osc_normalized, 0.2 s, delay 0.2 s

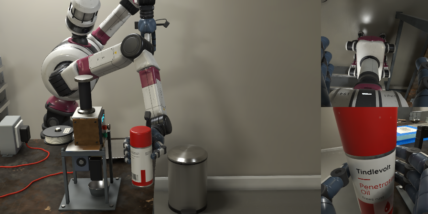R 465 -768 143, -22 -98 0, -98 22 0, 59, tips 0 -42 145, 23 35 147, 0 35 147, -23 35 147. L 462 -14 290, 1 0 -100, -1 -100 0, 126, tips 0 74 145, 23 -73 147, 0 -73 147, -23 -73 147. Camera 564 -2130 761, -2 95 -33, 100 2 -2

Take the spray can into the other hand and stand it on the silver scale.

[0.051, 0.056, -0.002, 0.001, 0.000, 0.056, 0.30, 0.000, 0.000, 0.000, 0.000, 0.000, 0.000, 0.000, 0.000, 0.000, 0.000, 0.000, 0.000, 0.031, -0.012, -0.031, -0.049, -0.059, -0.029, -0.94, 0.000, -0.008, 0.000, 0.000, 0.008, -0.001, 0.000, 0.008, -0.001, 0.000, 0.008, -0.001]
